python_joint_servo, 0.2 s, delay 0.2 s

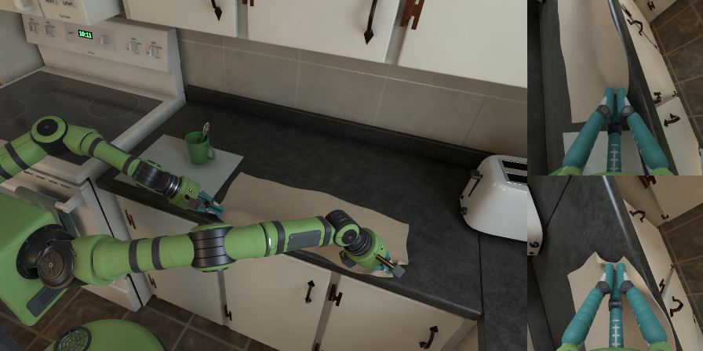R joints -50 115 5 34 -55 39 49, 435 -837 17, 33 -58 -74, -94 -11 -33, 6. L joints 106 -21 -105 75 -108 34 22, 434 -351 18, 34 -70 -63, -92 -10 -38, 7. Torso joints 566. Camera -168 -734 774, 70 28 -66, 39 -92 2
right.servo_j([-0.870, 2.003, 0.089, 0.600, -0.955, 0.685, 0.860])
right.gripper.move(0.006)
left.servo_j([1.855, -0.361, -1.827, 1.306, -1.893, 0.586, 0.387])
left.gripper.move(0.007)
torso.move(0.566)

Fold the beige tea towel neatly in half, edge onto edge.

right.servo_j([-0.874, 2.002, 0.091, 0.598, -0.953, 0.684, 0.859])
right.gripper.move(0.001)
left.servo_j([1.853, -0.362, -1.827, 1.304, -1.894, 0.585, 0.387])
left.gripper.move(0.002)
